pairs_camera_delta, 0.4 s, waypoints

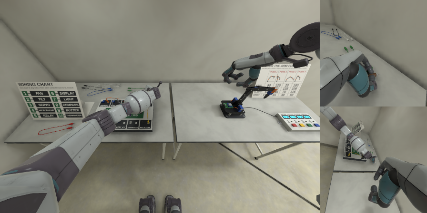R 370 -113 542, 0 63 78, -82 -45 36, 9, tips 24 37 133, 26 79 136, 9 54 93. L -65 -162 1075, 32 2 95, 88 37 -30, 0, tips 24 -51 132, 26 -77 134, 8 -56 78. Base. Head 0 51. Camera 740, 0 -63 -78

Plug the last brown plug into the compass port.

R: position x=+0 y=+0 z=+0 thumb thumb_x=+0 thumb_y=+0 thumb_z=+0 index index_x=+0 index_y=+0 index_z=+0 middle middle_x=+0 middle_y=+0 middle_z=-1 | L: position x=+4 y=+10 z=+7 rotation rx=-0.4 ry=-0.1 rz=+0.1 thumb thumb_x=+1 thumb_y=-3 thumb_z=-1 index index_x=+1 index_y=+3 index_z=-1 middle middle_x=+0 middle_y=+0 middle_z=+0 | base forward=+0 left=+0 turn_left=+0.0 | head pan=-0.1 tilt=-0.2
